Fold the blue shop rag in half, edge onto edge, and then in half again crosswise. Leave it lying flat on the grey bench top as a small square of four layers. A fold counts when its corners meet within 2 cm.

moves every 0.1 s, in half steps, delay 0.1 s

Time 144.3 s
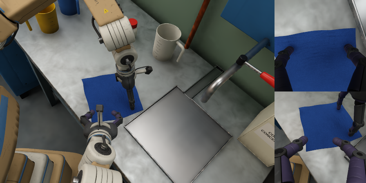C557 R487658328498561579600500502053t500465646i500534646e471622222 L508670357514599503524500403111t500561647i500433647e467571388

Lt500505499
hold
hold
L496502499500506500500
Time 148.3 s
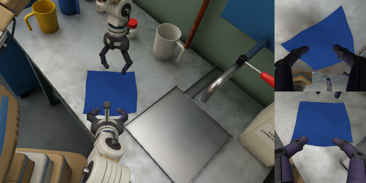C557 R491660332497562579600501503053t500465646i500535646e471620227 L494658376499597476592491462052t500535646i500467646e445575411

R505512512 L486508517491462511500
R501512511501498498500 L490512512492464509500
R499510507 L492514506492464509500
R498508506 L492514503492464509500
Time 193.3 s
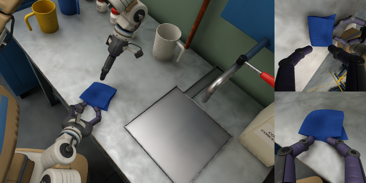C557 R474671340521547586595512471024t500479646i500521646e453652225 L486651364468588466480459411033t500525646i500476646e454557391

hold
hold
hold
hold
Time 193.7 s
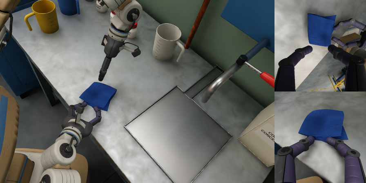C557 R474671340521547586595512471024t500479646i500521647e453652225 L485649363472592472485467407033t500525646i500476646e451555391

Rt500489500
hold
hold
hold
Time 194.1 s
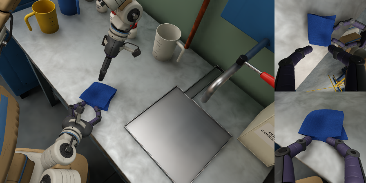C557 R474671340521547586595512471033t500471646i500520647e453652225 L485649363471592472485467407033t500525646i500476646e451555391

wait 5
Rt500492500
hold
hold
hold
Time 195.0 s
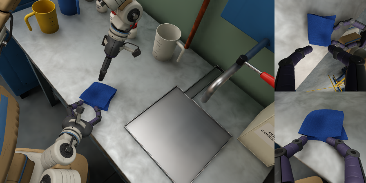C557 R474671340521547586595512471041t500463646i500520647e453652225 L485649363471592472485467407033t500525646i500476646e451555391

Rt500499500
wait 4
Re506494500
Re517484496
Re524476494
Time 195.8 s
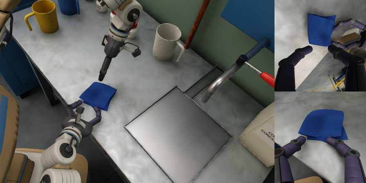C557 R474671340521547586595512471043t500460646i500520647e454651224 L485649363471592472485467407033t500525646i500476646e451555391

R498500499500502500500e518480497
R497500500498506496500
R497500500497512495500
R497500503498518496500i500502501
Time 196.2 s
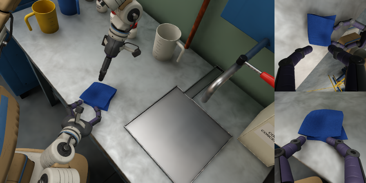C557 R474671340523547585594510469043t500460646i500520647e457648224 L485649363472592472485467407033t500525646i500476646e451555391

R496500505498520496500
R495500503498522496500
R496500502501522498500
R497500503500520500500
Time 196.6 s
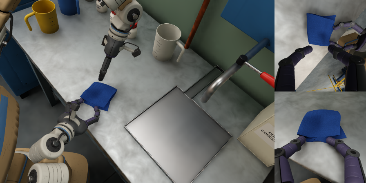C557 R474671341537547580589507455043t500460646i500520647e454650227 L485649363472592472485466407033t500525646i500476646e451555391

R497500503500518500500e500494518
R497500500500514500500
R498500499500508500500e505490510
hold
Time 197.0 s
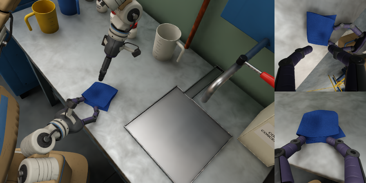C557 R474671342546547575583507445043t500460646i500520647e453650230 L485649363472592472485466407033t500525646i500476646e451555391

hold
Rt500501500
Rt500511500
hold
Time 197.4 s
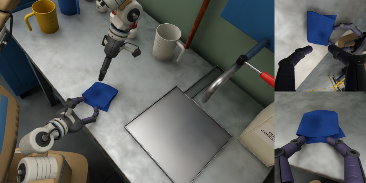C557 R474671342547547574582507443042t500461646i500520647e454649231 L485649363472592472485466407033t500525646i500476646e451555391

hold
hold
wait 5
R498500499500502500500
hold
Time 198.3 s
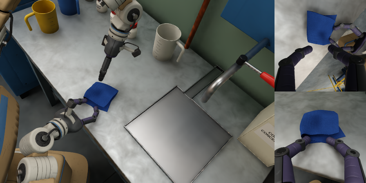C557 R474671342547547574582507443032t500471646i500520647e454649231 L485649363472592472485466407033t500525646i500476646e451555391

hold
hold
hold
R498500499505500497500
R497500497508500494500e502500494
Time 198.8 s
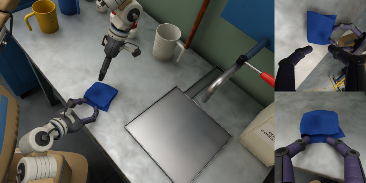C557 R474671342548546574582506443032t500471646i500520647e454649231 L485649363472592472485466407033t500525646i500476646e451555391

R497502497506500490500
R497502497503498487500e498502499
R498502499499498489500
R498500499498500493500
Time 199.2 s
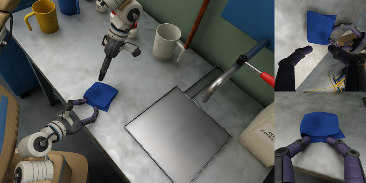C557 R474671342551540576583502444033t500471646i500520647e455648230 L485649363472592472485466407033t500525646i500476646e451555391

hold
hold
hold
Ri500510499
Ri500517499
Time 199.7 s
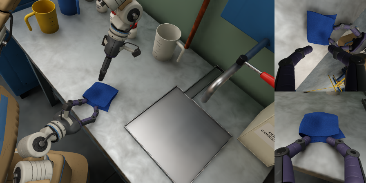C557 R474671342552539576583500444033t500471646i500521647e455648231 L485649363472592472485466407033t500525646i500476646e451555391

hold
Ri500510500
hold
hold
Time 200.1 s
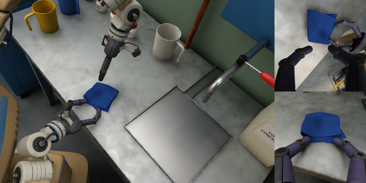C557 R474671342552539576583500444047t500472646i500536646e455648231 L485649363472592472485466407033t500525646i500476646e451555391

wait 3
R501500498500496500500
R501500498500490500500
R501500498500488500500
R500500500500488500500
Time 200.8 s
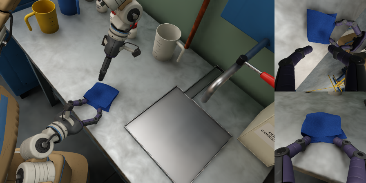C557 R474671342548539578585500447047t500472646i500536646e455648229 L485649363472592472485466407033t500525646i500476646e451555391

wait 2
R498500499
hold
Ri500510500
Ri500515500
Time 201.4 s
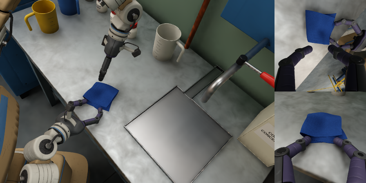C557 R474671342545539580587500451047t500472646i500536646e455648228 L485649363472592472485466407033t500525646i500476646e451555391

hold
hold
R500500497
hold
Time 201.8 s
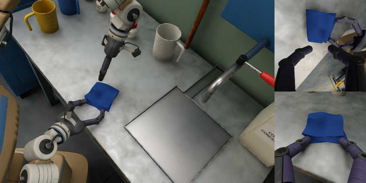C557 R474671342545539580587500451059t500472646i500548646e455648228 L485649363472592472485466407033t500525646i500476646e451555391

hold
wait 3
L504496493503484503500t500506500i500494500
L508498488506470505500e507522517
L512498486506466505500e507528522
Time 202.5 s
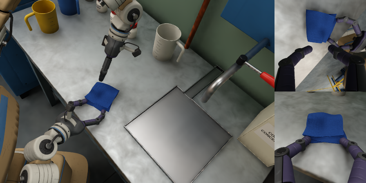C557 R474671342545539580587500451061t500472646i500550646e455648227 L485649362472592471490467406035t500526646i500475647e451555392

L513500485506466505500e507526519
L513500482507466504500e509520511
L515500479507466504500
L518500479506466505500
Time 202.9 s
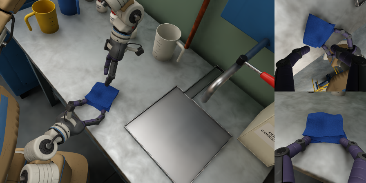C557 R474671342545539580587500451062t500472646i500550646e455649227 L489650359476592469516472405044t500531646i500470647e452561396

L518502479506466505500
L518504476506466502500
L519506474506466502500
L518508473505466504500
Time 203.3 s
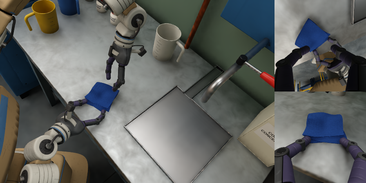C557 R474671342545539580587500451062t500472646i500550646e455649227 L493651354481593468541478412044t500531646i500470647e454563396

L517510475506466505500
L515512476507466504500
L514514475507466504500
L510516477505466504500
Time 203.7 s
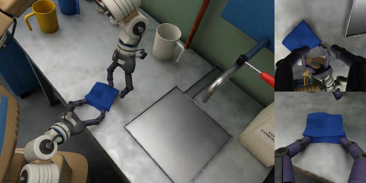C557 R474671342545539580587500451062t500472646i500550646e455649227 L498654349486594468563484424044t500531646i500470647e458565394

L508516478505466504500
L504518480506466505500
L503518481507466504500
L502516486506466502500
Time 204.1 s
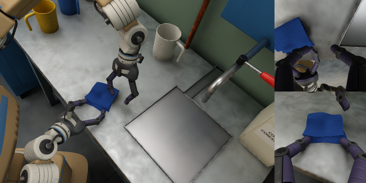C557 R474671342545539580587500451062t500472646i500550646e455649227 L500658345490595469581490443044t500531646i500470647e461568393

L498516487505466504500
L496514489506466505500
L498510490507470504500e510514498
L498506493504480501500e507512501
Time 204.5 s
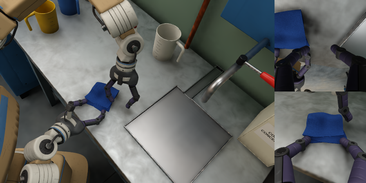C557 R474671342545539580587500451062t500472646i500550646e455649227 L500662342495596472594495466044t500531646i500470647e463570392

hold
hold
hold
L493508499
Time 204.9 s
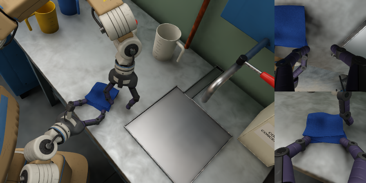C557 R474671342545539580587500451062t500472646i500550646e455648227 L501663341497596473597496474044t500531646i500470647e463571393

L490518499
L491522498
L493518496
L494512498
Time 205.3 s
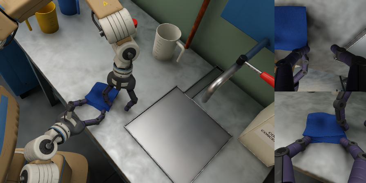C557 R474671342545539580587500451062t500472646i500550646e455648227 L499668341497596473596496474044t500531646i500470647e464573393

L496508499
L498504499
L498502499
hold
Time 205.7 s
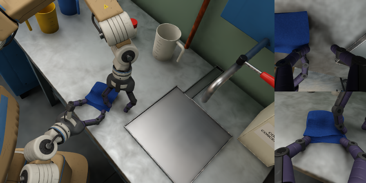C557 R474671342545539580587500451062t500472646i500550646e455648227 L499670341497596473596496474044t500531646i500470646e465574393

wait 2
R498500499500496500500
R500500500500492500500 Li500500501
R500500500500492500500
R500500500500492500500
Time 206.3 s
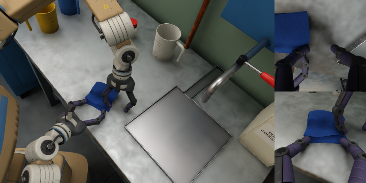C557 R474671342543539581589500453062t500472646i500551646e456648227 L499670341497596473596496474044t500531646i500470646e465574393

R500500500498492499500
R500500500498490499500
R500500500500492500500
R500500500500494500500
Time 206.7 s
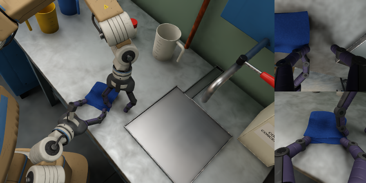C557 R475671343538539584591500459062t500472646i500551646e457647226 L499670341496596473596496474044t500531646i500470647e465574393

hold
hold
R498498499502496504500 L497486500503502500500
R500496497502494507500 L496472505
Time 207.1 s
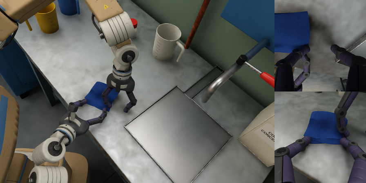C557 R475671343536539585592500461062t500472646i500551646e457647225 L499670341496596473596496474044t500531646i500470647e465574393

R500496494502492507500e498506490 L495462512503502500500
R498496493503488505500 L492458525504502501500
R498496490502482507500 L488462535504502501500
R499496489502480507500i500500501 L485468545506504500500
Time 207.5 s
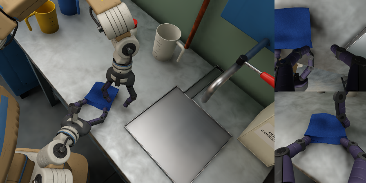C557 R475671342529539587594504467063t500472646i500551646e457648223 L498663345496597476596497472044t500531646i500470647e461570394

R498496490502482507500 L481476550
R498496493502488504500 L480484541504502501500
R498498496 L489492519
R500498497500498503500 L496496502
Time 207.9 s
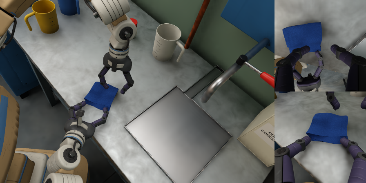C557 R475670341517539590597508479063t500472646i500552647e459645220 L495658355495598479595498470044t500531646i500470647e455567399

R498498499
hold
R498498499500500500500
hold
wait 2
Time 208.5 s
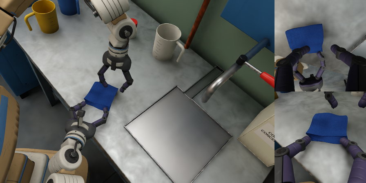C557 R475670340516540591598508479063t500472646i500551647e460645220 L494658355495598479595499470044t500531646i500470647e455567399

hold
R496498499502498501500 L495496503
L492496509503500500500
R496498499502498501500 L483496520503502500500
L474498530503502500500
L471500531506502500500
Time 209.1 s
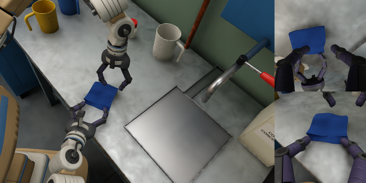C557 R475670340515539591598509481063t500472646i500551647e460645220 L493658358495598481595499469044t500531646i500470647e453567400

R498498499 L473502522506502500500
L484500510
hold
hold
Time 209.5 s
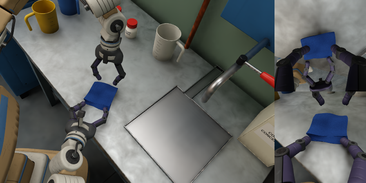C557 R475670340514539591598509481063t500472646i500551647e460645220 L488658363495598483595499468044t500531646i500470647e449567404

hold
L494502500502492501500t500507500i500493500
L492508501503484500500
L490512499504480498500
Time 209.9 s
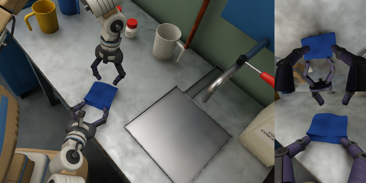C557 R475670340514539591598509481063t500472646i500551647e460645220 L488659363495598483596500471047t500532646i500469647e449567404

L490514499503480500500
L494514500503482500500
L496512499503482500500
L497512497501488498500
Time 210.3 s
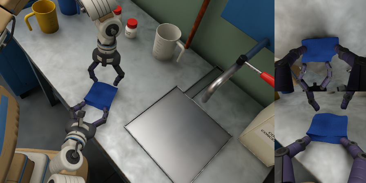C557 R475670340514539591598509481063t500472646i500551647e460645220 L486662364498599485599500485058t500537646i500463647e449569405

L497516495
L497516495
L497516495
L498514496
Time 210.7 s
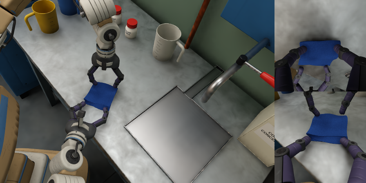C557 R475670340514539591598509481063t500472646i500551647e460645220 L486666363499599486600500490058t500537646i500463647e450571405

L497512497
L497510497
L497508497
hold
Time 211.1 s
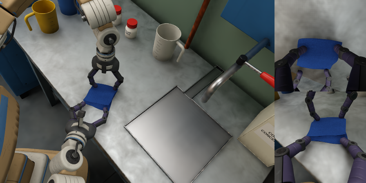C557 R475670340514539591598509481063t500472646i500551647e460645220 L486670363499599486600500490058t500537646i500463647e452572405

L498502499i500499500
hold
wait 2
L498502499500500503500
L500502497500500506500
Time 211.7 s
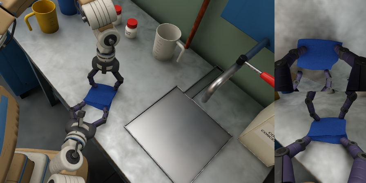C557 R475670340514539591598509481063t500472646i500551647e460645220 L486670363498599486599500490058t500537646i500463646e452572405

Li500499501
L496500499502500501500
L496490499t500501500
L497480497
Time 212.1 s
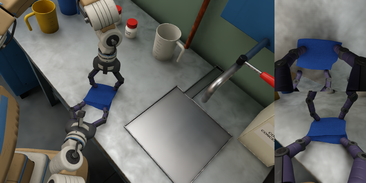C557 R475670340514539591598509481063t500472646i500551647e460645220 L486670363496599486599503490058t500537646i500463647e453572403

L497472495
L494468489500502500500i500501500
L490474478500506500500
L485484471500510500500
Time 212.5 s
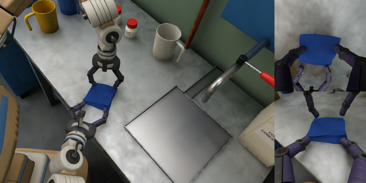C557 R475670340514539591598509481063t500472646i500551647e460645220 L486665362496599486599503489059t500538646i500462647e452569403

L488494474
L492504482
L494512492
L497516497
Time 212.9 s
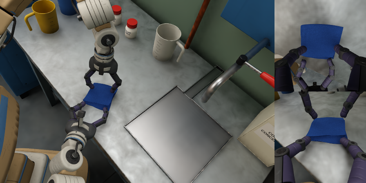C557 R475670340514539591598509481063t500472646i500551647e460645220 L484664357495599487599503485058t500538646i500463647e453568401

L498518499e510518503
L498516499
L498514499
L498510499
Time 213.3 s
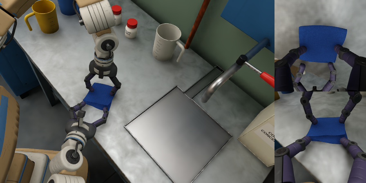C557 R475670340514539591598509481063t500472646i500551647e460645220 L484669357495599487599503485058t500538646i500463647e455571401

hold
L497504500500502500500
Lt500501501
hold
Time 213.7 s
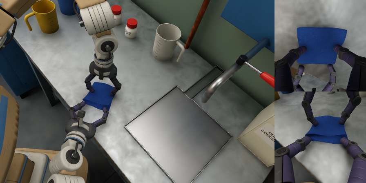C557 R475670340514539591598509481063t500472646i500551647e460645220 L484670357496599486599502484057t500537645i500463647e455571401

hold
L497490500t500502501
L497478497
L498474496498504506500
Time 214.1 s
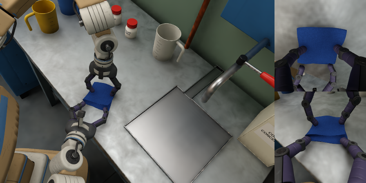C557 R475670340514539591598509481063t500472646i500551647e460645220 L484669357496599486599502484058t500537646i500463647e455571401

L497472492495508512500
L493474483494510513500t500499500
L488478474494510513500
L488488471494508513500
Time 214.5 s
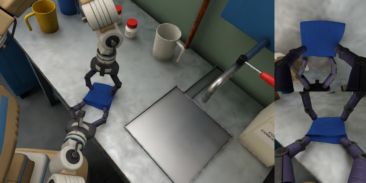C557 R475670340514539591598509481063t500472646i500551647e460645220 L483664355489598483597508479059t500538647i500463647e455568400

L490494475492508512500
L492496485496506507500
L497498495
L498498499500500500500
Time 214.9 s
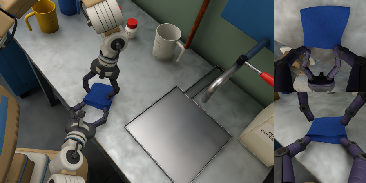C557 R475670340514539591598509481063t500472646i500551647e460645220 L481662350479596480595515473058t500538647i500463647e458568397

hold
L498498499
L497506497
L497516497
